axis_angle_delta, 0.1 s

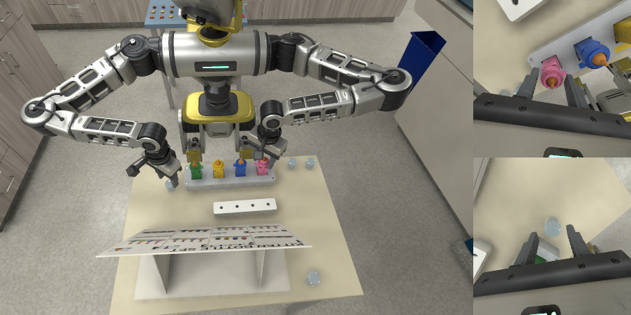R 301 -171 901, 1 0 -100, -61 -80 0, 50. L 269 143 935, 0 0 -100, -63 -77 0, 46. Base. Camera 747 8 1614, -59 6 -81, 7 100 2

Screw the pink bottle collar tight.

right position: 0.0 0.0 0.0
left rotation: 0.00 0.00 1.00 28.5
base: 0.0 0.0 0.0
